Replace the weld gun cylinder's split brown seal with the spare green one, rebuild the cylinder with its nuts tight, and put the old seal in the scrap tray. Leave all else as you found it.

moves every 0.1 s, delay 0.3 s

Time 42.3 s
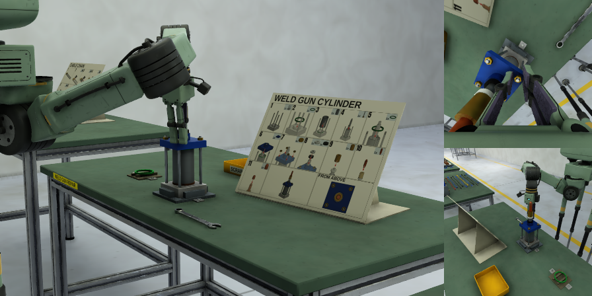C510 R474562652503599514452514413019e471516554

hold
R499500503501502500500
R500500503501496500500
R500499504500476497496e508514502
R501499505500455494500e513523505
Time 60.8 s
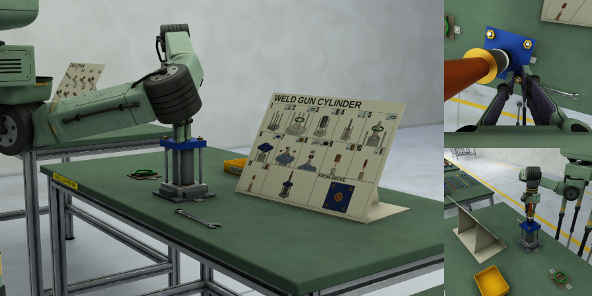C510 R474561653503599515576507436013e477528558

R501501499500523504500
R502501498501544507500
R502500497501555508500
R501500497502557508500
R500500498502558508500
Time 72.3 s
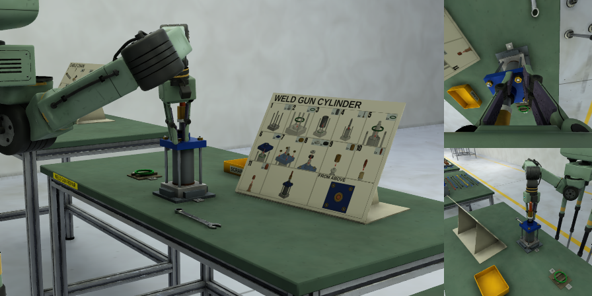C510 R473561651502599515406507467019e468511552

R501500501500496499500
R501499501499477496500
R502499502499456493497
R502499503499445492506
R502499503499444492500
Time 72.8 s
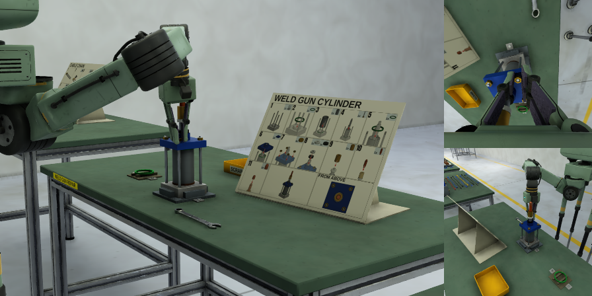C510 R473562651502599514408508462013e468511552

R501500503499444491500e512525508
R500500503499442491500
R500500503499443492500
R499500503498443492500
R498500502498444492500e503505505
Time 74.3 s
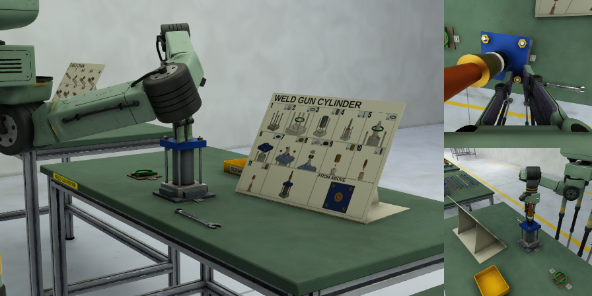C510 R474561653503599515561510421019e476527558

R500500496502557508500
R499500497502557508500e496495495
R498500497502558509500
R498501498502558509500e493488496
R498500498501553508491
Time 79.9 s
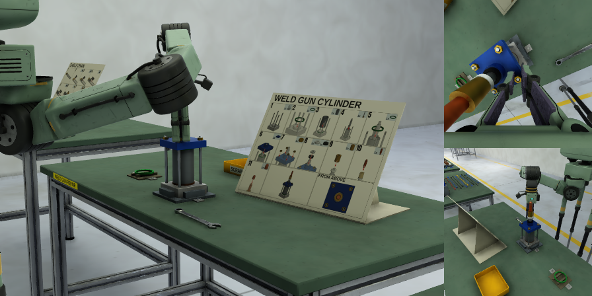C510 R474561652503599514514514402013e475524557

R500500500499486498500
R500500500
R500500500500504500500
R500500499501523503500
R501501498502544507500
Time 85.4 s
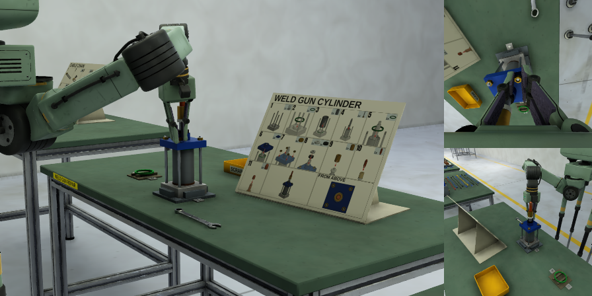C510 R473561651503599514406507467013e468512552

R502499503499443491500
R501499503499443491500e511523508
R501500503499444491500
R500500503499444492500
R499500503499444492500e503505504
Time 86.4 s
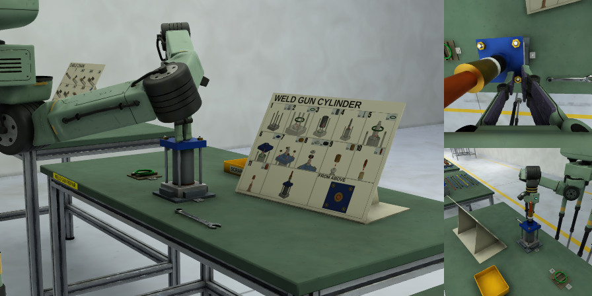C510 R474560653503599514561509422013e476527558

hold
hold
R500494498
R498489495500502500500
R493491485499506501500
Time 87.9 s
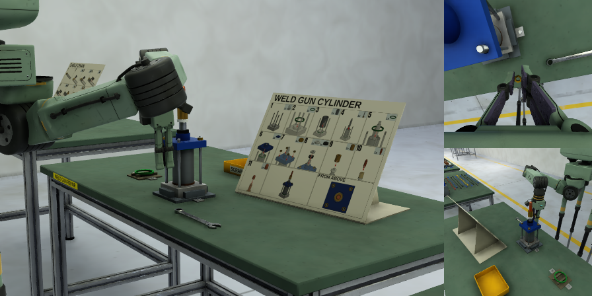C510 R463579640506600508527506404013e470524546

R496525499500510500500
R499511500
R500503500
hold
hold
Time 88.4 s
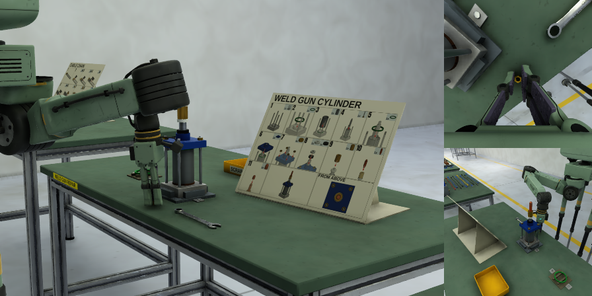C510 R458600638508600502482504402013e472524549

R500500500500500500510
R500500500500500500506
hold
hold
R501494499500499500500
R503482499500498501500
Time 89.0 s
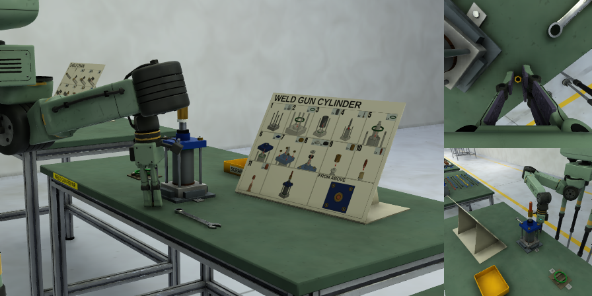C510 R458600638508600503482504402018e472525549

R509471497500494503500
R519463495499487507500
R527461494499482509500
R531460495500479510500e500509495
R532461500501481509500
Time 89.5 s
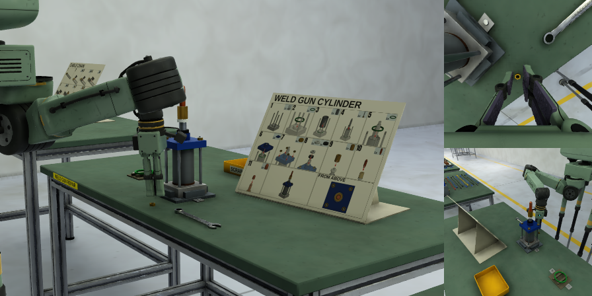C510 R460591637504600503488504401019e470523546

R533461508501485508500
R531462516500490505500
R529464522500494502500
R526468528500497501500
R522474533
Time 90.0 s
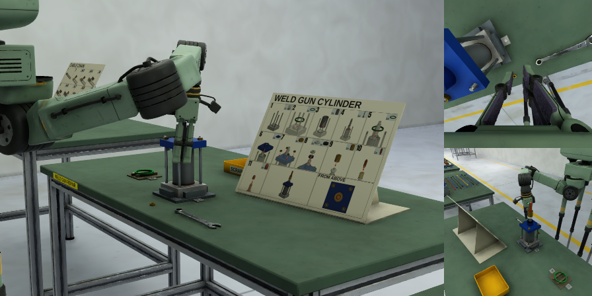C510 R477570637487599503518505402019e470525546

R517483538500499500500
R510493539
R504502534
R500507524
R498508514
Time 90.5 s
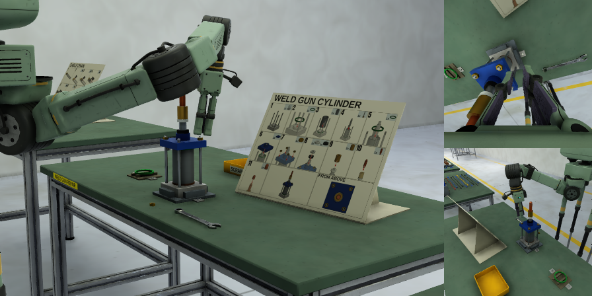C510 R488556654485599502523506403019e476518565

hold
hold
hold
R500501500
hold
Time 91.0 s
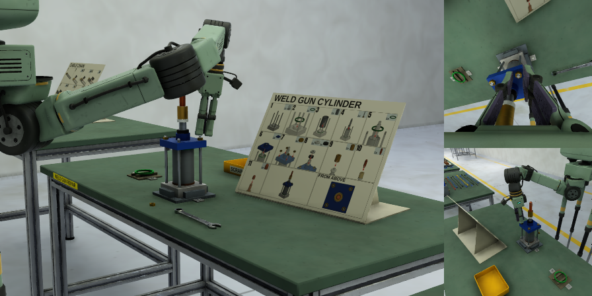C510 R488559663486599502523506403019e478518575

R500501500
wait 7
R500507500
R501513500500500500491
R501511500
hold
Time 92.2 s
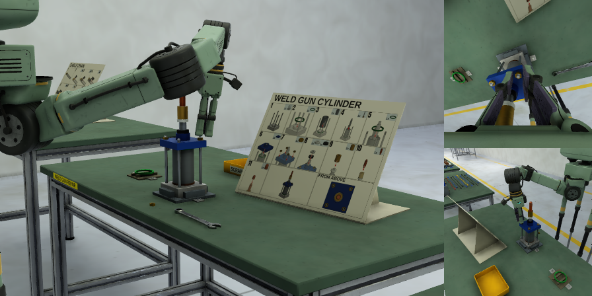C510 R488559663486599503523506403019e478518575

hold
hold
R499501500500500500496
R499501500501496500500
R499501501504476500500
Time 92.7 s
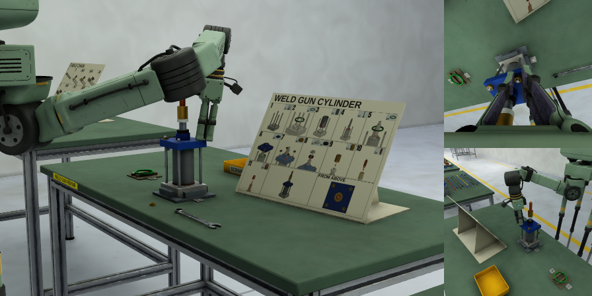C510 R489562663486599502523506403013e478519575

R498501502507453500500
R498501502508442499500e503508503
R497501501509439499500e501503502
R497501501509439498500e500500500
R497501500508439499500e500501500
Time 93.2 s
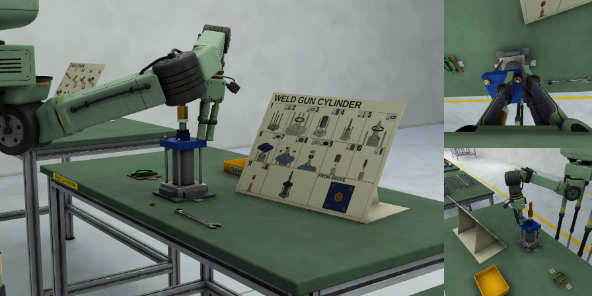C510 R488562663486599503553510416013e480523575

R497501499508441499500e500500499
R497501498509439499500e500501498
R498501498509439499500e500501497
R498501498508443499510
R499502498505465499506
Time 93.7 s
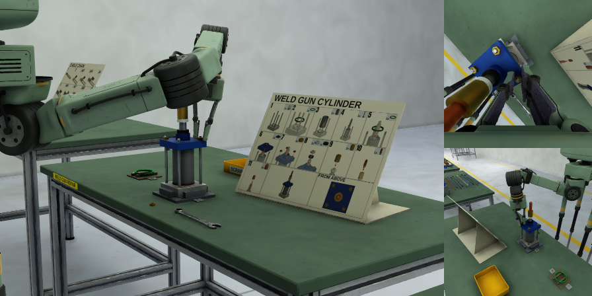C510 R487562664486599503599514510013e480523576

R500502499502485500500
hold
R501502501499504500500
R501501501496525501500
R502501501493547502500
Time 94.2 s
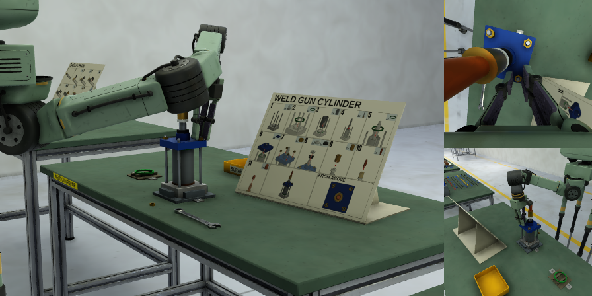C510 R486562663486599503565507576018e480525575

R503502501491558502500
R503502500491561502500
R503502499491563502500
R502503499491561502500e494487498
R502503498491561502500e496492498
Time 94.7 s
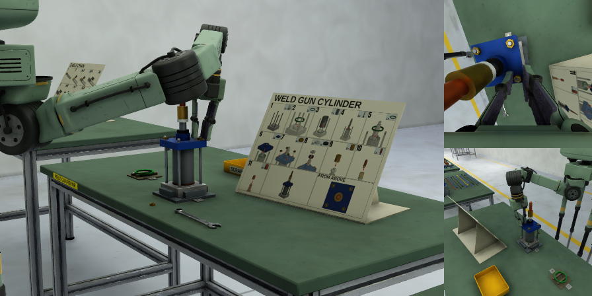C510 R487562664485599503594513531019e479520575

R502503498491561502500e499499498
R502502497491563502500e500500498
R501502497491562502500e500500498
R499502496491560502500e500501497
R497501496491560502500e499498497
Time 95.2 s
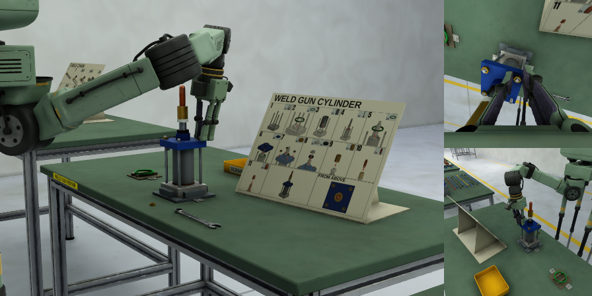C510 R488562663486599503567512427019e476513574

R496501496491562502500e500501497
R498500497492557502491e498496497
R500501498495536502500
hold
R500501500499502500500
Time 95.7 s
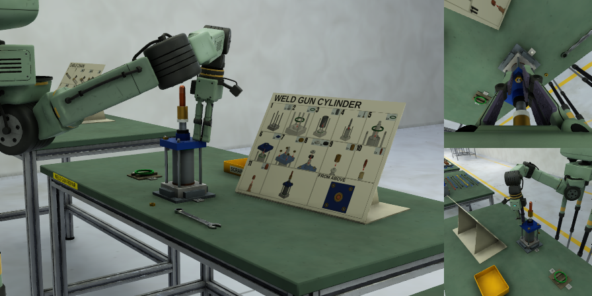C510 R488562662486599503463497407019e476513573

hold
R501502501
R501502501501496500497
R501502502504475500497
R502502504507452499497
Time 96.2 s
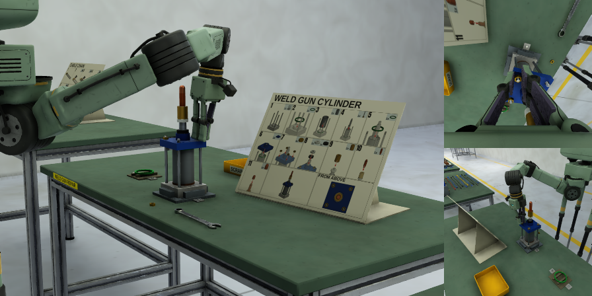C510 R488562661486599503435493424013e475511572

R501502504508440498506
R501501504509439498500
R500501504510438498500
R499501504510438499500e505515504
R499501504509439499500e503509503
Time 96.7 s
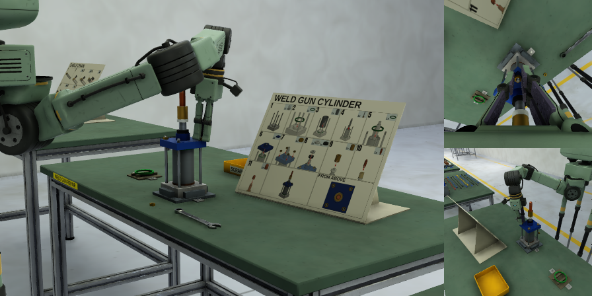C510 R488562662485599502485500401013e477517574

R498501503509437499500e501503502
R498501502510438499500e501503501
R497501501510439499500e500501499
R497501501510437498500e500501498
R497501500509438498500e499497498
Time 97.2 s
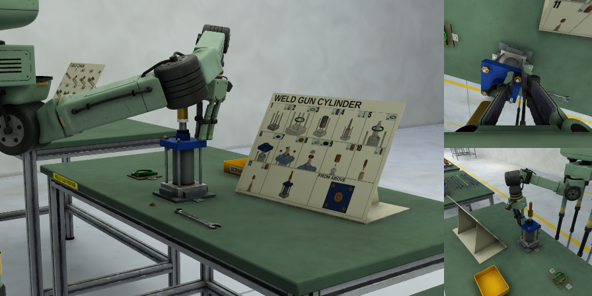C510 R488562663486599502582513445013e480523576

R498501499509438499500e501503500
R498501499508441499500e499498498
R499501499506462499500
Re499497498
R501502500500497500500
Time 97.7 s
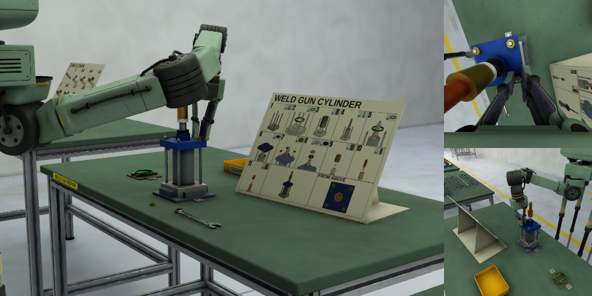C510 R486562663486599503586511550013e480523575

hold
R501502501500499500500
R501501501500499500510
R501501501500500500506
hold
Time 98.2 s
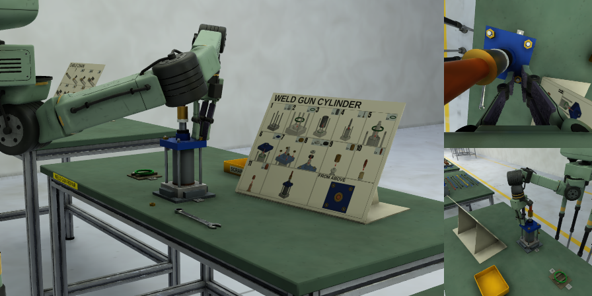C510 R486562663486599502565507576013e479522575

hold
R500501500500503500500
R501501501497524501500
R502501501493547502500
R503501501491559502500
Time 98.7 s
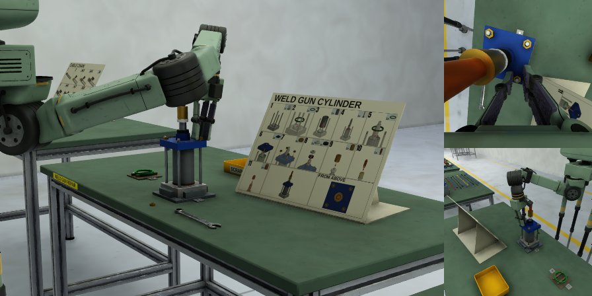C510 R486562663486599502565507576019e479522575

R502501499491560502500
R503502499491562502500e495489498
R503502499491563502500e499499499
R502502499491563502500e500500500
R502502498491562502500e500501498
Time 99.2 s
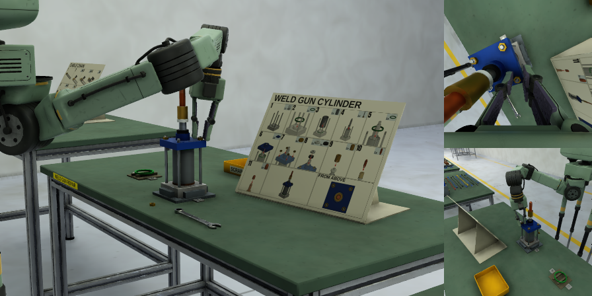C510 R487562664486599503599514509019e477514575

R501502497491561502500e499498498
R501501497491560502500e500501498
R500501496491560502500e500501497
R497501495491561502500e499499496
R498501496491562502500e500500498
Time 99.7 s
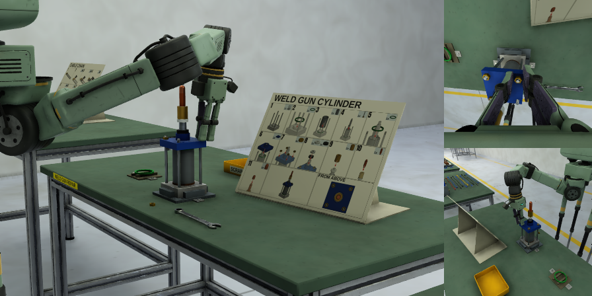C510 R489562663486599503549510413019e476513574

R499500498491557502491e499498499
R500500499495536501500
hold
hold
hold
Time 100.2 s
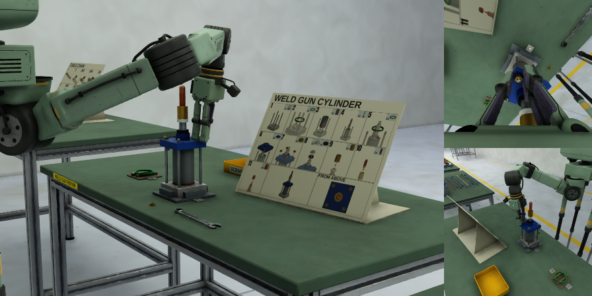C510 R488562661485599503446494416019e476513573

R501501501500500500500
R501501501500496500500
R502502502503475499497
R502502503507452499497
R502501504509441499506
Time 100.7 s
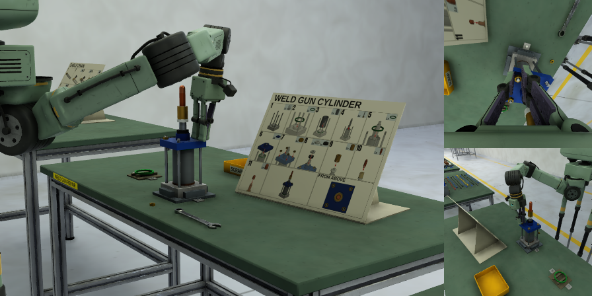C510 R488562661485599503435493424013e475512572

R501501504510439498500
R500501504510439498500
R500501504510437498500e504511503
R499501504510437499500e503508504
R498501503509438499500e501502503
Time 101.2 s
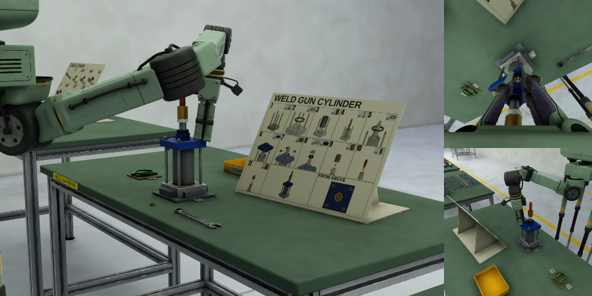C510 R488562662485599502507503400013e478520574

R498501503509438498500e501503502
R497501502510438498500e500500499
R497501501510438499500e500501498
R498501500509438499500e499498498
R498501499509438499500e500501499
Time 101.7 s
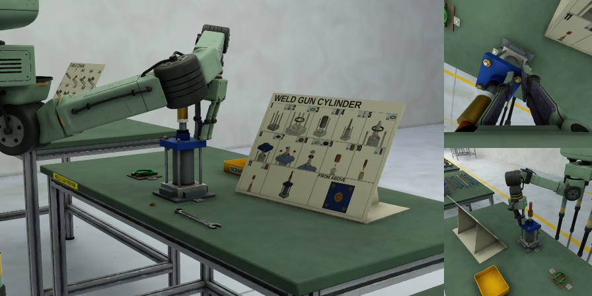C510 R487562663486599502592514464013e480523576

R498501499508443499510e499498498
R499501499506462499506
hold
hold
R501501501499503501500
